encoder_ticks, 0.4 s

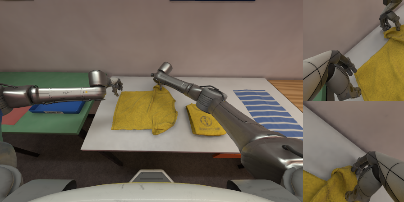R joints 62 19 -61 58 40 -65 53, 803 -74 842, -15 0 -99, 99 -1 -15, 56, tips 13 15 134, 25 87 135, 7 87 135, -12 88 131. L joints 60 65 -81 117 32 -55 77, 653 234 928, 4 -1 -100, -99 14 -4, 41, tips 14 -22 134, 25 -80 136, 7 -80 136, -11 -80 131. Torso joints 757. Base. Head 0 50. Camera 132 2 1451, 64 0 -77, 0 -100 0
2749,2261,1359,2708,2504,1306,2656,56,13,15,134,25,87,135,7,87,135,-12,88,131,2730,2790,1131,3374,2416,1417,2928,41,14,-22,134,25,-80,136,7,-80,136,-11,-80,131,757,0,0,2048,2049,2617

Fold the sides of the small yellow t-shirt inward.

2750,2259,1359,2702,2511,1304,2652,58,12,15,134,25,89,135,7,90,135,-12,88,131,2727,2744,1147,3260,2404,1424,2950,50,13,-17,134,25,-85,136,7,-85,135,-11,-86,131,756,0,0,2048,2049,2617
